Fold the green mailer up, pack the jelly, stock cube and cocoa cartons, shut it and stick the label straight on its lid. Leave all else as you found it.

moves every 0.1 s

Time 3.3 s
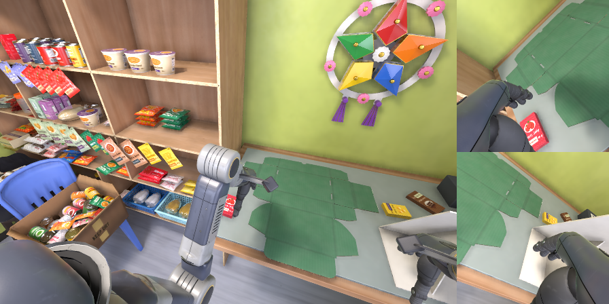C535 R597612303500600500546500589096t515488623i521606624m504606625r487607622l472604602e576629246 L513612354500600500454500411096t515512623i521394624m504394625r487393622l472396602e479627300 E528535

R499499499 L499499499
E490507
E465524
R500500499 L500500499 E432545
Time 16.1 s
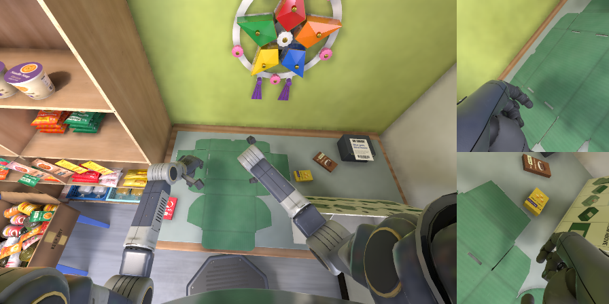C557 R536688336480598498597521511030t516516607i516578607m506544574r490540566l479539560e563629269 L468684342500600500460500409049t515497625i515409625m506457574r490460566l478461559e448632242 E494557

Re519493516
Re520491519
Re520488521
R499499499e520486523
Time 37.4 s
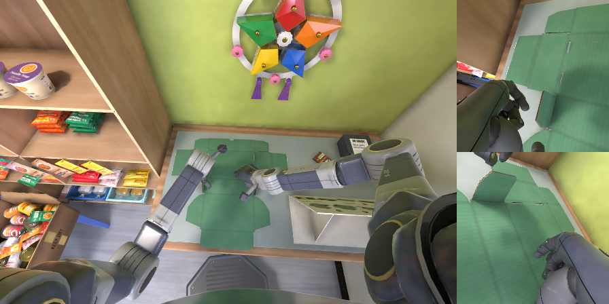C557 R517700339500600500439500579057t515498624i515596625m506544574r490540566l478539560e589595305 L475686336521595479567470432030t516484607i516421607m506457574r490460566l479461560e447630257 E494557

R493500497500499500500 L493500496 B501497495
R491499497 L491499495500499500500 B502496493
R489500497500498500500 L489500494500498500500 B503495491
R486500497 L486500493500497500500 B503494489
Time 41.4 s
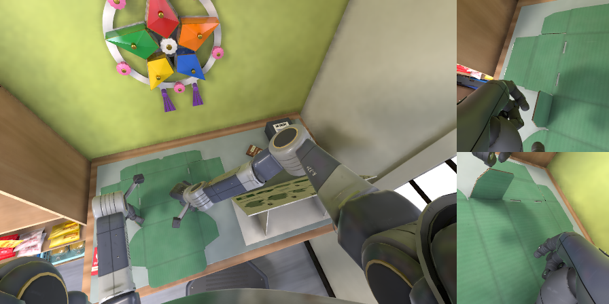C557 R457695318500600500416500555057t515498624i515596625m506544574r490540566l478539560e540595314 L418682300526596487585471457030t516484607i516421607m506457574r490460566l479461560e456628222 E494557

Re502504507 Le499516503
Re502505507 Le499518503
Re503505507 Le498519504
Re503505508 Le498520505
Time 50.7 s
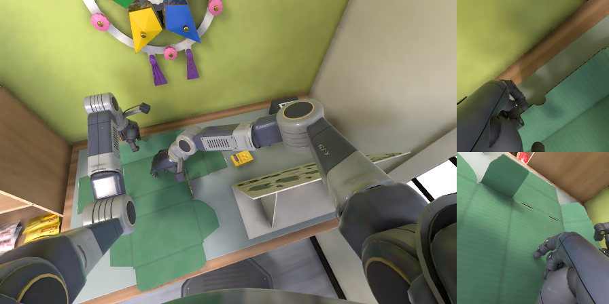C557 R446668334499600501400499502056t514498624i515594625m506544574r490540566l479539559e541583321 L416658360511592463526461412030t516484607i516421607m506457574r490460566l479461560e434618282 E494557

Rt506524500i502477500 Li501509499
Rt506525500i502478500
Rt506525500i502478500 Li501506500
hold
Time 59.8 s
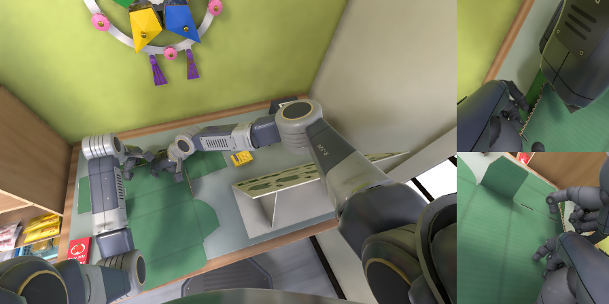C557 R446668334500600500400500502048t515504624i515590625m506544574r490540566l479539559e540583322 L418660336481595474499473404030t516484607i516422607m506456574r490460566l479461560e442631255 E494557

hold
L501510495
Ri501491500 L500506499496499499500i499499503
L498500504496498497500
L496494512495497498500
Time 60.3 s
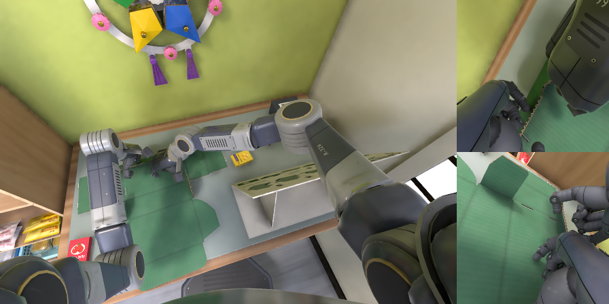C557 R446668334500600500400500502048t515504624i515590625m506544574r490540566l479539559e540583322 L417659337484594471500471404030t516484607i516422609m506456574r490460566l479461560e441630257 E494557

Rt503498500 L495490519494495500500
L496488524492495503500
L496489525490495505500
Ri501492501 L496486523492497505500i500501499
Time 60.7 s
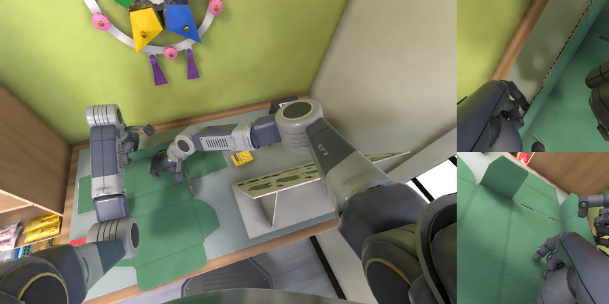C557 R446668334500600500400500502049t515503624i515589625m506544574r490540566l479539559e540583321 L415654346482589458508459409031t516484607i515420610m506456574r490460566l479461560e437625272 E494557

L496483520496499504500i500501498
Ri500493501 L497482513499499503500i500501498
L499483507501500502500
Rt503499500i500493501 L500489502i500500499
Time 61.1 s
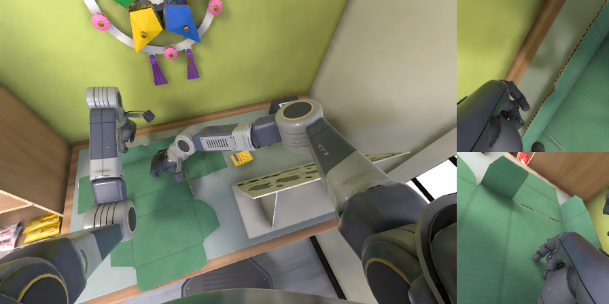C557 R446668334500600500400500502048t515503624i515590625m506544574r490540566l479539559e540583321 L414647351479588456510458410030t516484607i516422608m506456574r490460566l479461560e435620280 E494557

hold
hold
Ri501493501
hold
Le492499498
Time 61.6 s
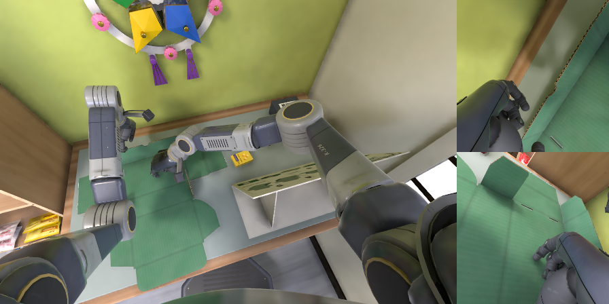C557 R446668334499600500400499501048t515504624i515590626m506544574r490540566l479539559e541583322 L414646351479588457510458410030t516484607i516422608m506456574r490460566l479461560e434620281 E494557

L500500501e485498497
L500500501e482497497
Ri501494501 Le482496497
Rt503499501i501494500 Le482496497
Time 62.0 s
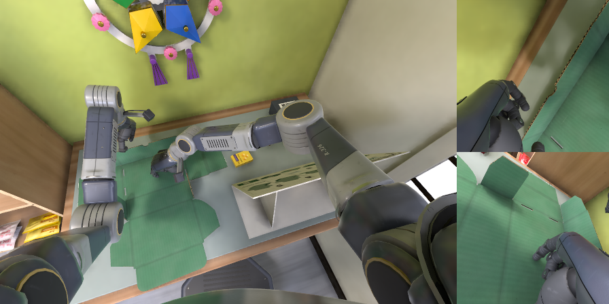C557 R446668334499600500400499501048t515504624i515590626m506544574r490540566l479539559e541583322 L414646351479588457510458410030t516484607i516422608m506456574r490460566l479461560e427618279 E494557

Le481495497
Le481494497
hold
R508518496 Le494498499
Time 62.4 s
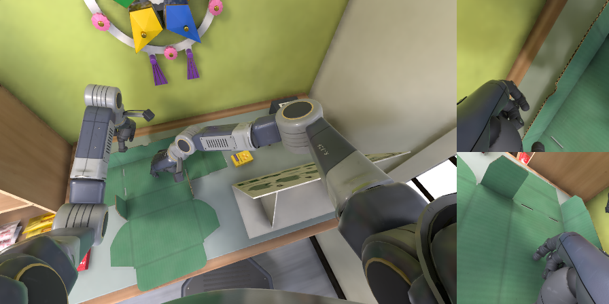C557 R446668334500600500400500502048t515503624i515590625m506544574r490540566l479539559e541583322 L414646351479588457510458410030t516484607i516422608m506456574r490460566l479461560e421616278 E494557

Ri500495501
L500500500
hold
Rt503498500
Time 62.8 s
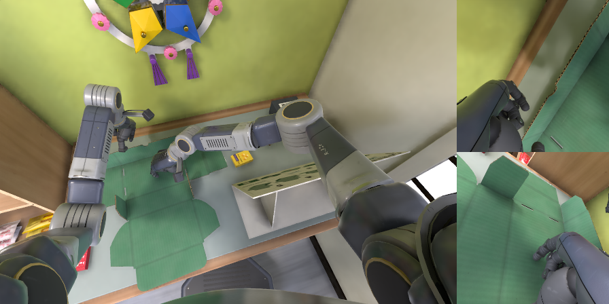C557 R446668334500600500400500501048t515504625i515590626m506544574r490540566l479539559e540583322 L414646351479588457510458410030t516484607i516422608m506456574r490460566l479461560e419616278 E494557

L502498499501497498500
L504493498501492495500
L506495496501487492500
Ri501495500 L507502495501484490500
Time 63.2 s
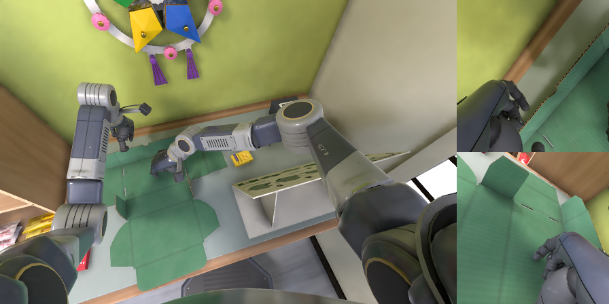C557 R446668334500600500400500501048t515504624i515590626m506544574r490540566l479539559e540583322 L416644350494590457519458411030t516484607i516422608m506456574r490460566l479461560e420616278 E494557

Ri501496500 L506508497501486492500
L502511502501491496500
L500514504499498499500
L499517505497503501500
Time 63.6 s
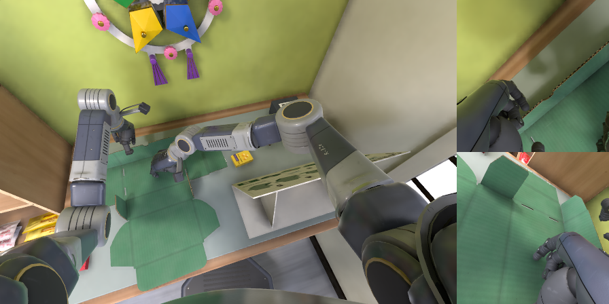C557 R446668334500600500400500502048t515504624i515590625m506544574r490540566l479539559e540583322 L417650351503590456526457414030t516484607i516422608m506456574r490460566l479461560e422617277 E494557

L499517504495505503500
Ri500496501 L500514500494506504500
Rt502497500 L500509497493508505500
L499503494491510507500
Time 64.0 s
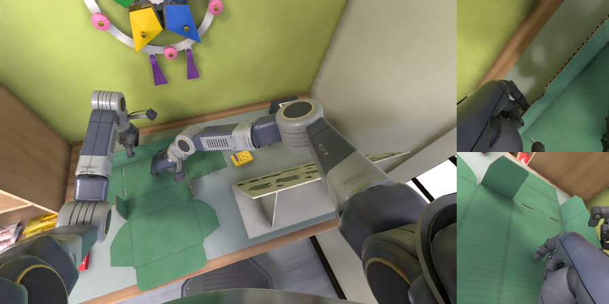C557 R446668334500600500400500501048t515504624i515590625m506544574r490540566l479539559e540583322 L416655350492585447520449416030t516484607i516421608m506456574r490460566l479461560e422616280 E494557

L498500492491510507500
L498500490493509506500
L499501488498506503500i500501500
Rt503497501 L500502487504503499500
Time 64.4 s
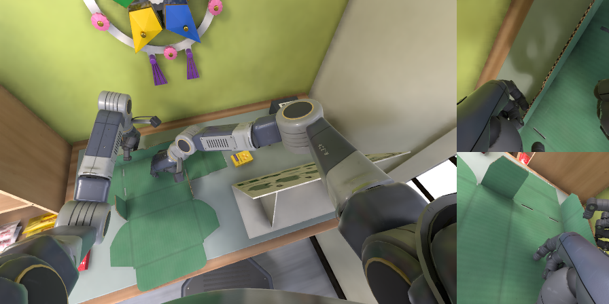C557 R446668334500600500400499501048t515504624i515590625m506544574r490540566l479539559e540583321 L415654345480580444514445417031t516484607i516421608m506456574r490460566l479461560e421616279 E494557

L500504485509501496500
Ri501497501 L500505484512499495500i500502500
L501506484514501495500
L503508484514504497500
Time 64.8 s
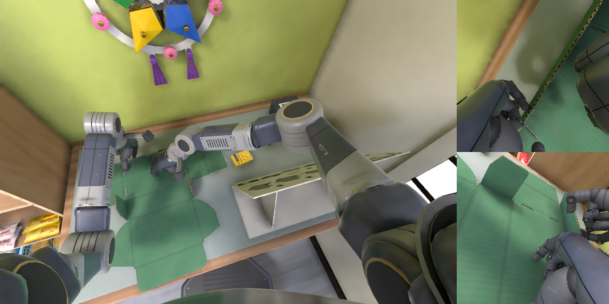C557 R446668334500600500400500502048t515504625i515590626m506544574r490540566l479539559e540583322 L415657339485591461509462408031t516484607i516421608m506456574r490460566l479461560e425624265 E494557

L504509485511505499500
Ri500498500 L504510486507504500500
L505512487503503500500i500503499
Rt502496499 L505514489501502501500
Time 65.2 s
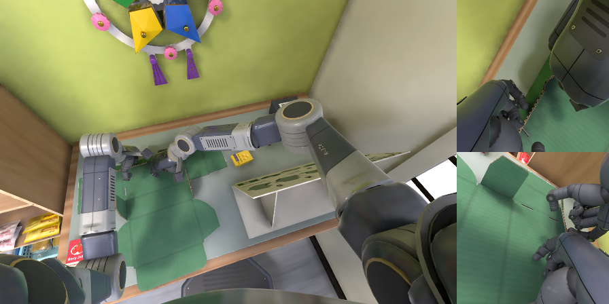C557 R446668334500600500400500502048t515504625i515590626m506544574r490540566l479539559e540583322 L416660335483595472504473404032t516484607i516419607m506456574r490460566l479461560e432629253 E494557

L505513490i501505500
Rt502495499 L505511492i501506501
Ri500498500 Li501508502
Li501509502
Li501510502
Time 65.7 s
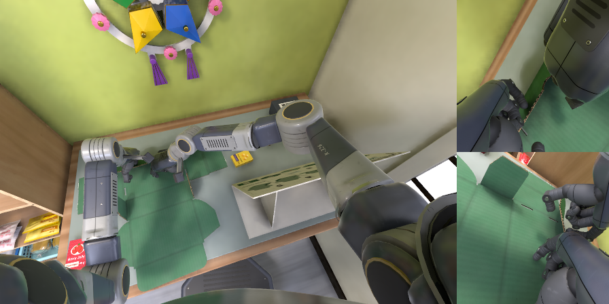C557 R446668334499600500400499501049t515503624i515590625m506544574r490540566l479539559e541583322 L416661334482595474505475403032t516484607i516418606m506456574r490460566l479461560e435630250 E494557

Li501510502
Li501511502
hold
Li501511502
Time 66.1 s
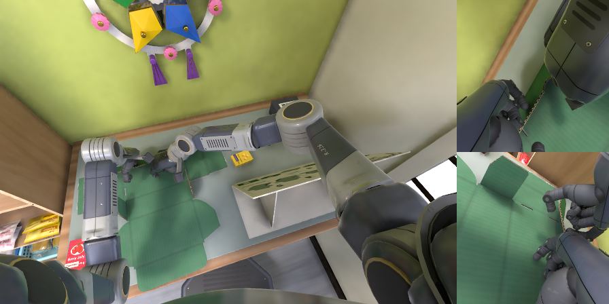C557 R446668334499600500400499501049t515503624i515590625m506544574r490540566l479539559e540583322 L416661334482595475505475403031t516484607i516419607m506456574r490460566l479461560e435630250 E494557

Rt502497500i500499500 Li501511501
Rt503497501
hold
Rt503498501 Li501510501
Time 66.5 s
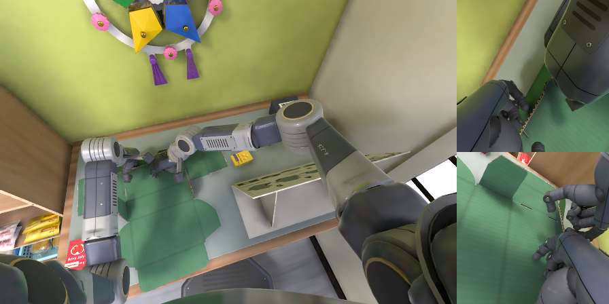C557 R446668334500600500400500501049t515503624i516590625m506544574r490540566l479539559e540583322 L417661334482595475505475403030t516484607i516421607m506456574r490460566l479461560e435630250 E494557

hold
Ri499500501
hold
Ri499500501
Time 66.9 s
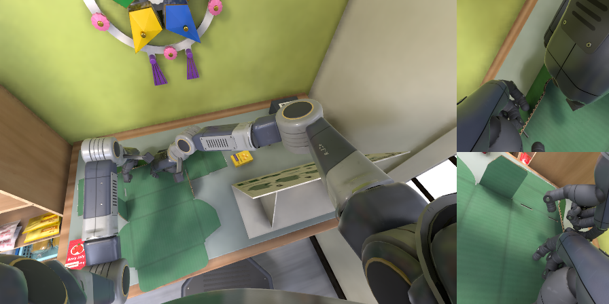C557 R446668334500600500400500501049t515503625i516590626m506544574r490540566l479539559e540583322 L416661334482595475505475403030t516484607i516421608m506456574r490460566l479461560e434630250 E494557

hold
Li501510500
hold
Ri499501500 L502507497495501498500
Rt503497500 L501501501495500497500
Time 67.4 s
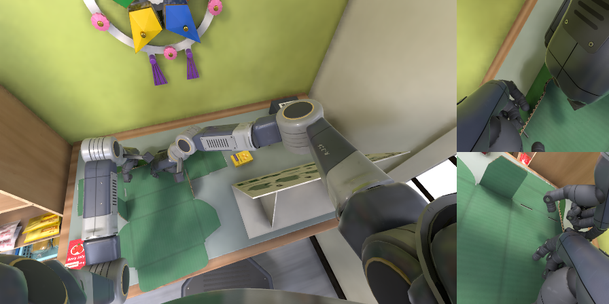C557 R446668334500600500400500501048t515504625i515590626m506544574r490540566l479539559e540583322 L416661334483595474504474404030t516484607i516422608m506456574r490460566l479461560e434630251 E494557

L499495508495498497500
L496490516493496499500i501508499e476488528
Ri499501499 L494488522491495501500i501504498
L493488526490495503500i500500499
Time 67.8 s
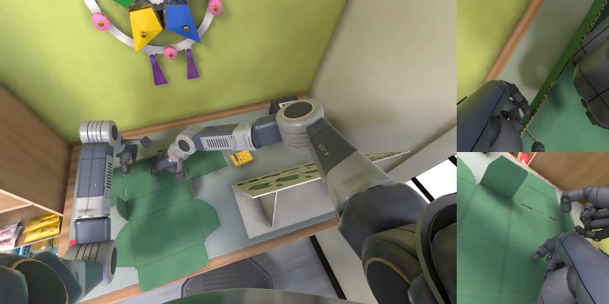C557 R446668334500600500400500501048t515504625i515590626m506544574r490540566l479539559e541583322 L415657340486592464509465407026t516484607i517430607m506456574r490460566l479461560e425625262 E494557

L494487525491496504500i500497500
Ri499502500 L495484521495498505500i500495500
L496482514i499494500
Rt503497499 L498482507500500502500i499495500
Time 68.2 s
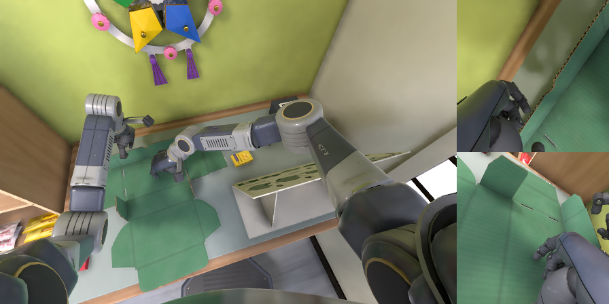C557 R446668334500600500400500501049t515503624i515590625m506544574r490540566l479539559e540583322 L412650348482588456515458411028t516484607i517425607m506456574r490460566l479461560e420618275 E494557

L499488503501500501500
L499495502
Li500499500
Rt503497501
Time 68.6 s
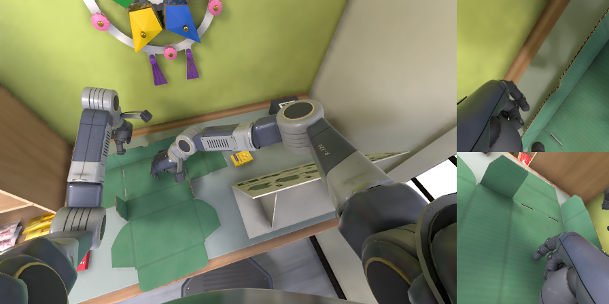C557 R446668334499600500400499501049t515503623i515591625m506544574r490540566l479539559e541583322 L412646350482588456515459410030t516484607i516422607m506456574r490460566l479461560e419617277 E494557

Rt503498501 L500501500t500501501i500499501
L495499502502501499500i500499502
Rt503499501i498501501 L486496505506503496500t500501501
L473496509511505493500t499506509i499496508
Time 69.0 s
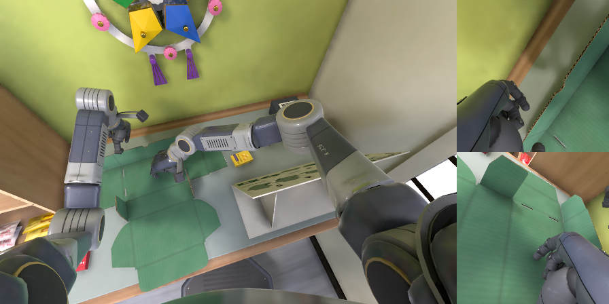C557 R446668334500600500400500501049t515504624i515591625m506544574r490540566l479539559e540583322 L409646351483590461512462408031t516485608i516421609m506456574r490460566l479461560e418617276 E494557

L461497513516506491500t499505507i499495507
Ri499501500 L453501515519507489500t499505507i499493511
L451507516520508488500t500505508i500496509
L458510514517506490500t500505507i500495507
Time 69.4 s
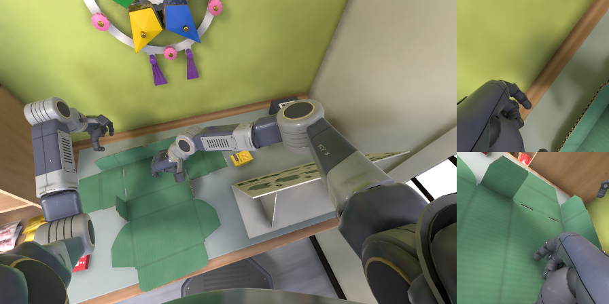C557 R446668334499600500400499501048t514504624i514590626m506544574r490540566l479539559e541583322 L391646358496599487498487401043t515492619i515412622m506456574r490460566l479461560e414617271 E494557

L469510510513504493500t500504505
L483515506508503496500t501502503
Rt503498500i499502499 L494523502
Ri500502499 L501526497t501501500
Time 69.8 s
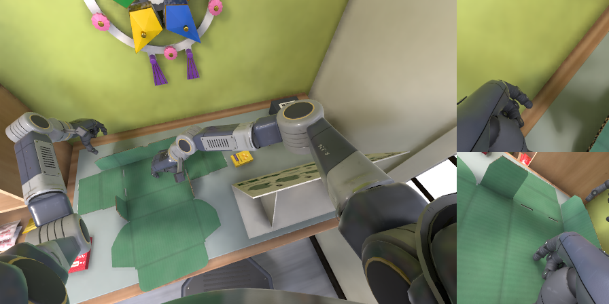C557 R446668334499600500400499501048t515504624i515590626m506544574r490540566l479539559e541583322 L382653361503600499493500400048t515496625i515409625m506456574r490460566l479461560e412617270 E494557

L503525493501500499500t499501500
L505516486500503499500t499501500e504507487
Rt503498500 L507504479500507499500
L512497477500510499500
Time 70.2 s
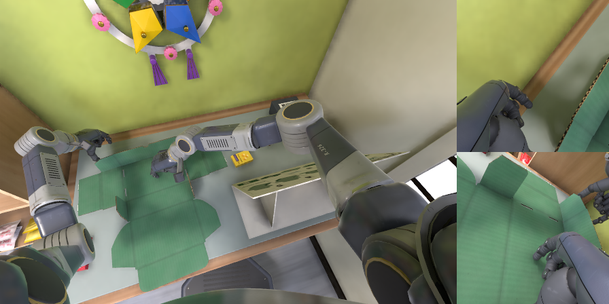C557 R446668334500600500400500501049t515503624i515591625m506544574r490540566l479539559e541583322 L384660355504600500488500401049t515497624i515410625m506456574r490460566l479461560e415620265 E494557

L517495479500511500500
L522493484500512501500
L528492488500513501500t501501500
Ri499502500 L529492492500514501500t502501500
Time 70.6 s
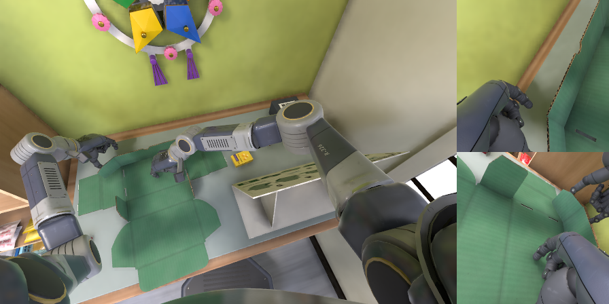C557 R446668334500600500400500501049t515503624i515591625m506544574r490540566l479539559e541583322 L394657348502600500470501405049t513497624i515410625m506456574r490460566l479461560e419624260 E494557

L526494496499515500500
Rt503499501 L526496499499512499500t503500500
L527498503499507499500t503500500
L527500506499505499500t503500500
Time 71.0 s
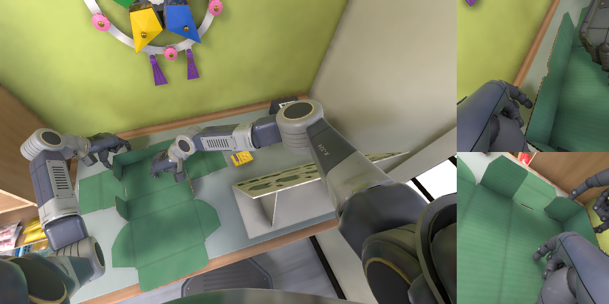C557 R446668334500600500400500501049t515503624i515591625m506544574r490540566l479539559e541583322 L405655347503600499454500411050t514498624i515410625m506456574r490460566l479461560e420624260 E494557

L525501509499506498500t503499500
L522502510499509498500t503498500
L518502511499514498500
L515503511498517497500
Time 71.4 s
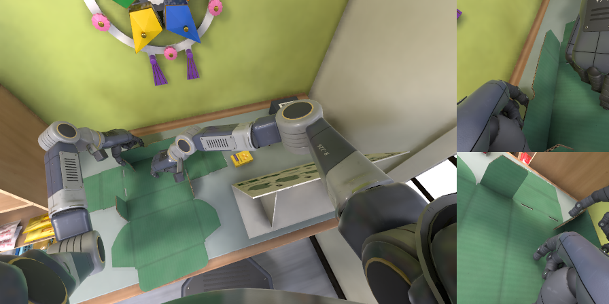C557 R446668334500600500400500501049t515504624i515591625m506544574r490540566l479539559e540583322 L415655351505600497441500419051t516498624i515409625m506456574r490460566l479461560e419623264 E494557

L512503510498518497500t501498500
L509502509498517498500t500497500
Ri499502501 L506501508498517498500
L504501507499514498500
